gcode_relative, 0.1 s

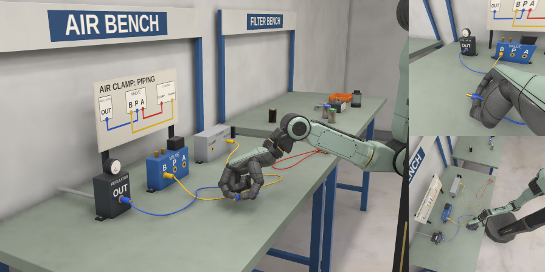R 47 519 32, -49 29 -82, 59 81 -6, 1, tips 22 41 128, 25 68 131, 8 54 76, -13 51 67. Base. Camera -975 743 500, 96 -13 -26, -14 -99 -2

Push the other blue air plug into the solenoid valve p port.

G91 G1 X9.8 Y3.8 Z1.0 A-0.8 B0.9 C-3.7 S0.0
